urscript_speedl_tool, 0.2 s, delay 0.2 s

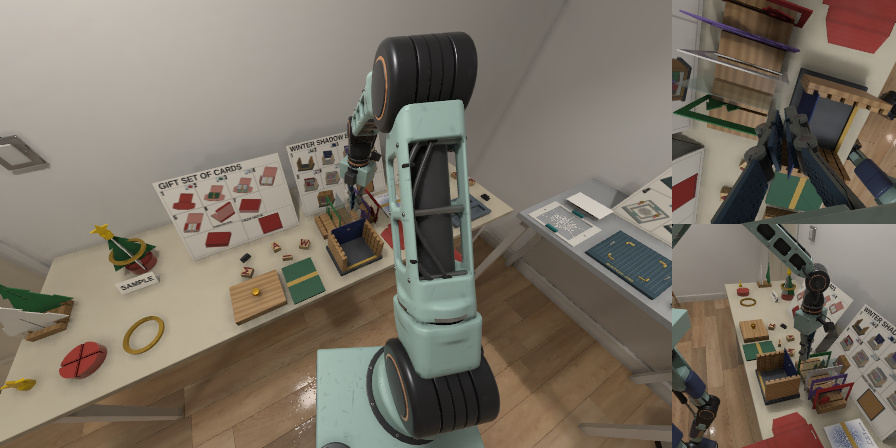R 65 569 572, 0 100 0, 83 0 -55, 6. Base. Camera 737, 0 76 65, 100 0 0

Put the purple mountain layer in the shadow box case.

speedl(in_tool([0.118, 0.005, 0.015, 0.00, 0.01, -1.16]), a=5)
rq_move(240)
set_base([0.000, 0.000, 0.00])
